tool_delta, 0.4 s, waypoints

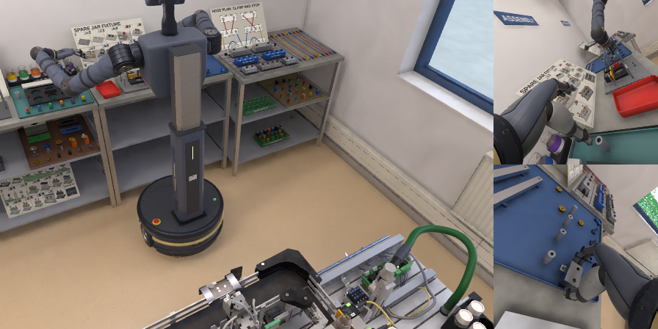R -370 1209 2240, 0 100 0, 90 0 44, 58, tips 15 10 124, 24 83 125, 6 83 125, -10 40 66, -21 39 59. L -852 1105 2038, 33 86 38, -56 50 -66, 96, tips 15 12 123, 21 -106 124, 4 -106 125, -13 -107 122, -28 -104 102. Base. Camera 1247, 5 65 76, 100 -8 0

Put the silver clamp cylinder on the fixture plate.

R501500501500500500489t500506500i500495500m500495500r500500500l501500499 B500500500
